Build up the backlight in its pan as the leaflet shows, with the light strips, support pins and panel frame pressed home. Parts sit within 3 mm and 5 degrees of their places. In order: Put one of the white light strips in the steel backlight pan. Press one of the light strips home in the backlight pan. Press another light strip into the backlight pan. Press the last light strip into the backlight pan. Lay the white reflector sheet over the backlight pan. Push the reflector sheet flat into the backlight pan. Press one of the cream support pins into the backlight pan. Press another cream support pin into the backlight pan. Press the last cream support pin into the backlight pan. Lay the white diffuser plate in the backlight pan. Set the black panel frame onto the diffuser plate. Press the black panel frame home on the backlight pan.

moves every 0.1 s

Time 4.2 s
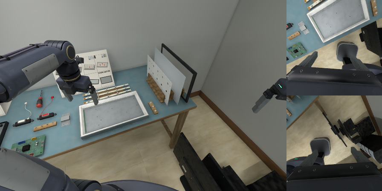C546 R614593313500600500599500483110e584537241 L435609341500600500599500483110e427537264 E510546

R500499499 L500499499
B503501504
B512503514
R499500500 B524505528
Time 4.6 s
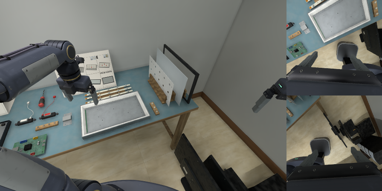C546 R614592314500600500599500483110e584537240 L436608342500600500599500483110e428537265 E510546

B536509543
B546512556
B553515565
B560517573
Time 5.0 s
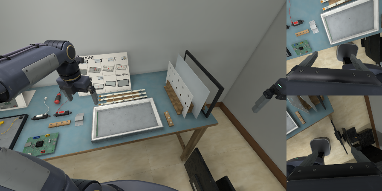C546 R614593314500600500599500483110e584537241 L435609341500600500599500483110e427537265 E510546

B564518578
B565518579
L499500499 B563518578
B557516570
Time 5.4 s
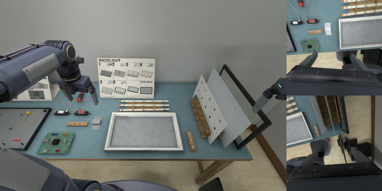C546 R614593313500600500599500483110e584537235 L435609341500600500599500483110e428537263 E510545

B553515565
B544512554
B534509541
B521505526
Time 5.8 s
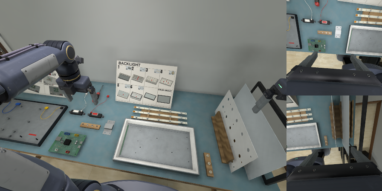C546 R614593313500600499599500483110e585537237 L435609340500600500599500483110e428537262 E510545

B510502512
hold
hold
hold
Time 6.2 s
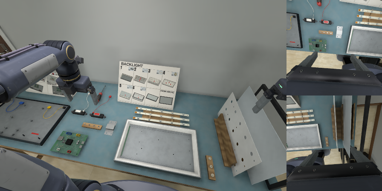C546 R614592313500600500599500483110e584537241 L435609341500600500599500483110e427537264 E510546

hold
hold
hold
hold
E492508
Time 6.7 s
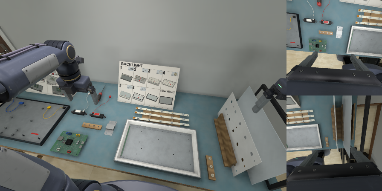C546 R614593313500600500599500483110e585537241 L435609341500600500599500483110e427537264 E510546

E469527
E442551
E426565
E435558
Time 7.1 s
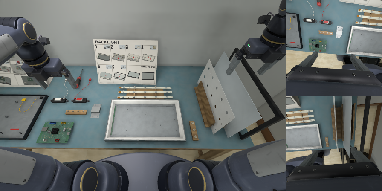C557 R592588338500600500600500505110e579533261 L412604327500600500600500505110e421532250 E497557

hold
hold
hold
hold
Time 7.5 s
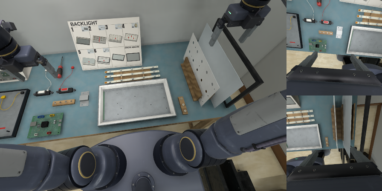C562 R580586349500600500599500515110e575530271 L402602319500600500599500515110e419530243 E492562

hold
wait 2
R488508498500493500460
R476517498500486500500
R468522497500483500500
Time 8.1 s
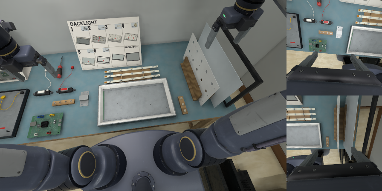C562 R575589348500600500597500524110e575530270 L402602319500600500599500515110e419530243 E492562

R468521497500483500500
R468521497500483500500
R469521498501482501500
R469521498501483501500
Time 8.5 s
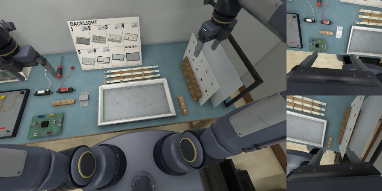C562 R563598348500600500588500547070e574530271 L402602319500600500599500515110e419530243 E492562

R469520497500483500500
R470520497500483500500
R470521497500483500500
R469521498500483501500
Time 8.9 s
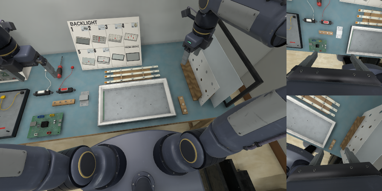C562 R550607347500600500574500567070e573530274 L402602319500600500599500515110e419530243 E492562

R470520498500483500500
R470522497500482500500
R473520497501484500500
R482513498501490501500
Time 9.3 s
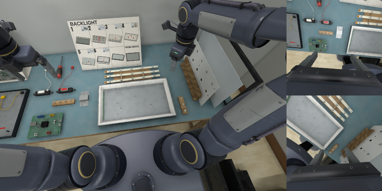C562 R538616346501600500556500583070e570531280 L402602319500600500599500515110e419530243 E492562

hold
hold
hold
hold
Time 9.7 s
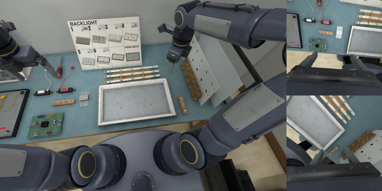C562 R536617346500600500554500584070e570531281 L402602319500600500599500515110e419530243 E492562

hold
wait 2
R490510500500493500462
R479522501500487500500
R472529502500483500500
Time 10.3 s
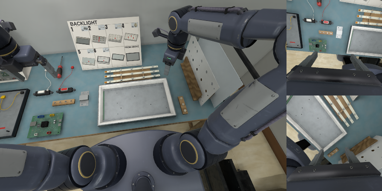C562 R531623347500600500544500590070e568532284 L402602319500600500599500515110e419530243 E492562

R472528502500483500500
R473528502500483500500
R474527501500484500500
R473527501500484500500
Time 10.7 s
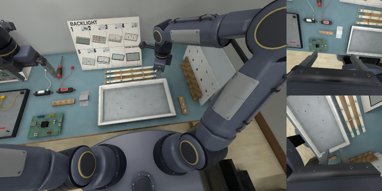C562 R521633348500600500524500597032e563535295 L402602319500600500599500515110e419530243 E492562

R473527501501484501500
R473528502501484501500
R474528501500484500500
R474527501500484500500
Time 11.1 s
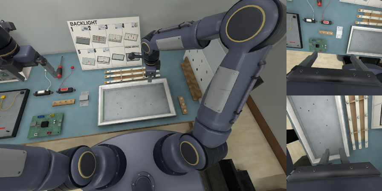C562 R510645349500600500501500600032e556540305 L402602319500600500599500515110e419530243 E492562

R474526501500485500500
R484516501501490501500
R494506500
hold
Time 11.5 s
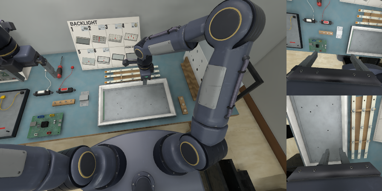C562 R503652349500600500486500599032e551544311 L402602319500600500599500515110e419530243 E492562

hold
R492508515500500500500
R483516531
R479521539500499500500
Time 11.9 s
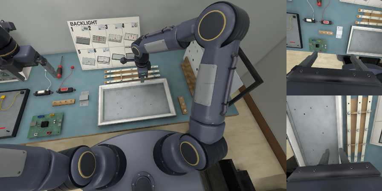C562 R498656358500600500486500599032e547548316 L402602319500600500599500515110e419530243 E492562

R480520538500499500500
R483521530500499500500
R485523523500499500500
R486524519501499500500
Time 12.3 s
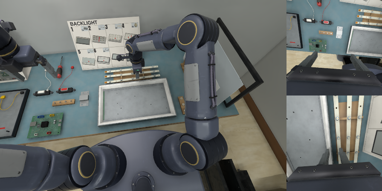C562 R491666370500600499484501599032e539560326 L402602318500600500599500515110e419530243 E492562

R488522517501499500500
R492515510
R498505503
hold
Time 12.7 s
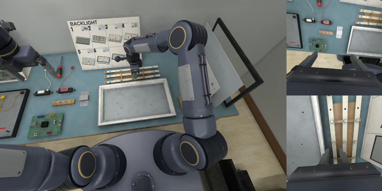C562 R488671373500600500484500599032e535567329 L402602318500600500599500515110e419530243 E492562

hold
hold
hold
R496504499
R491508498
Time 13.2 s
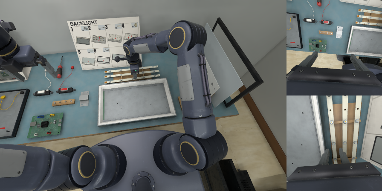C562 R487672373500600500484500599032e534567330 L402602318500600500599500515110e419530243 E492562

R489511497
R490511497
R494510498
R498508499
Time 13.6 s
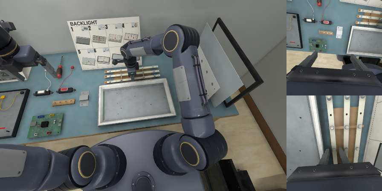C562 R483676373500600500484500599032e531571331 L402602318500600500599500515110e419530243 E492562

R501507499
R501507499
R501505499
hold
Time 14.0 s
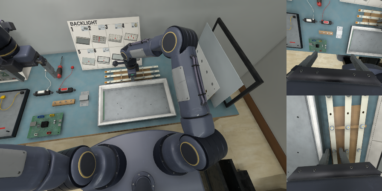C562 R483679372500600500484500599032e530572331 L402602318500600500599500515110e419530243 E492562

hold
hold
R501501500
R501502500500500500493
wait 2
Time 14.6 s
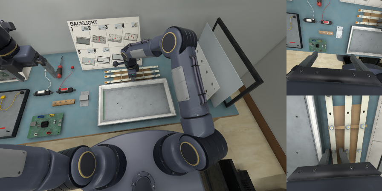C562 R483680373500600500484500599030e530573332 L402602318500600500599500515110e419530243 E492562

hold
R500499499500500500493
hold
R500499499500500501493
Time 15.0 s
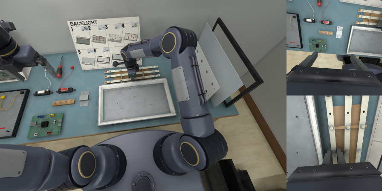C562 R483680373500600500484500599018e530573332 L402602318500600500599500515110e419530243 E492562

hold
R501500499500500500494
hold
hold
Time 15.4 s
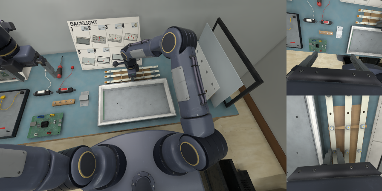C562 R483680373500600500484500599015e530573332 L402602318500600500599500515110e419530243 E492562

hold
R501494499
R501488499
R501479497
